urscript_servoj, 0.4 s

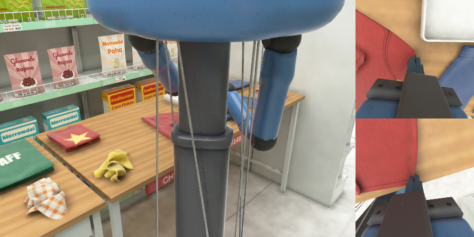R joints -28 0 113 2 -105 -17, 405 -34 822, 10 9 -99, 72 -70 1, 4. L joints -9 41 53 -7 -87 55, 689 146 833, 14 10 -98, 72 -70 3, 3. Torso joints 656. Base. Camera -890 -82 1454, 90 18 -40, 19 -98 -1
servoj([-0.4918, -0.0035, 1.9640, 0.0297, -1.8316, -0.2996]) # right
rq_move(245) # right
servoj([-0.1592, 0.7168, 0.9164, -0.1246, -1.5120, 0.9594]) # left
rq_move(248) # left
set_torso([0.656])
set_base([0.000, 0.000, 0.0000])

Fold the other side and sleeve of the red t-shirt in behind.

servoj([-0.5195, -0.0106, 1.9987, 0.0089, -1.8443, -0.2854]) # right
rq_move(248) # right
servoj([-0.1275, 0.6301, 1.1474, -0.0905, -1.6149, 0.9201]) # left
rq_move(250) # left
set_base([0.000, 0.000, -0.0002])
